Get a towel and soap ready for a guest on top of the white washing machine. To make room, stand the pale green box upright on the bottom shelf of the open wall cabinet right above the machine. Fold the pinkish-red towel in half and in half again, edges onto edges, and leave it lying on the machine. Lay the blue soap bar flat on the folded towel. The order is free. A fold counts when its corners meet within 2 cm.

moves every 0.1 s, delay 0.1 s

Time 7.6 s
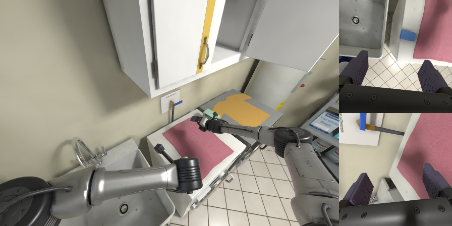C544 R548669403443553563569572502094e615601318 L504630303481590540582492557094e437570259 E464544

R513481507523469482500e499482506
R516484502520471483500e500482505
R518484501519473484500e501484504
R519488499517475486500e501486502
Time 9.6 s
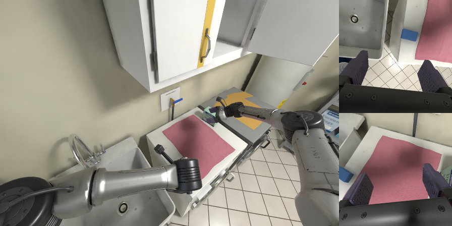C544 R568655404425559529536500593094e616584321 L504631303481590539582492557094e438569259 E464544

R500521500e500521500 L500521500e500521500
R501519500e501519500 L500519500e500519500
R500521500e500521500 L500521500e500521500
R500522500e500522500 L500521500e500522500
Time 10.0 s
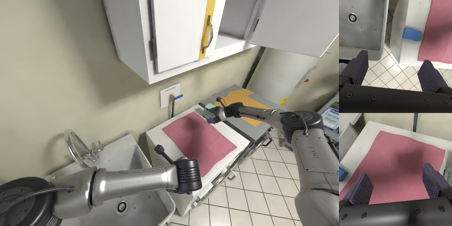C544 R567655404425559529536500593094e615585321 L504631303481590540582492557094e438569259 E464544

R500522500e500522500 L500521500e500522500
R500520500e501521499 L500520500e500521500
R500515500e502518499 L500516500e500517500
R500509500e503511499 L500509500e499510500
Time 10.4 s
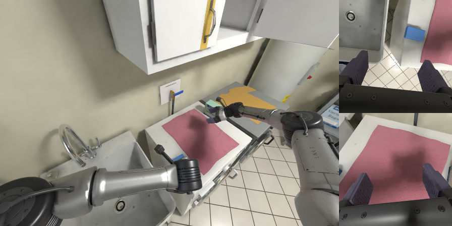C544 R567655404425559529536500593094e615585321 L504631303481590540582492557094e438570259 E464544

hold
hold
hold
hold
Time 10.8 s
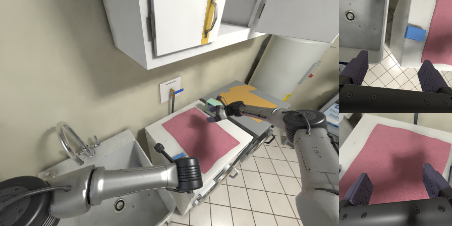C544 R567653404425559529536500593094e616584321 L504629303481590540582492557094e438569259 E464544

hold
R500500500 B502500498
B509500493
B520500485
B531500477
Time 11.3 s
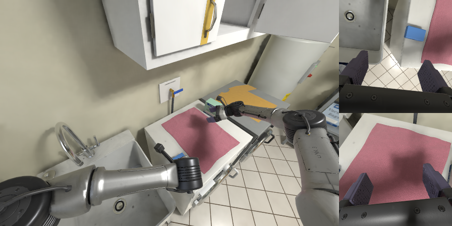C544 R567653404425559529536500593094e616584321 L504629303481590539582492557094e437569259 E464544

B541501469
B549502463
B555504458
B560506454
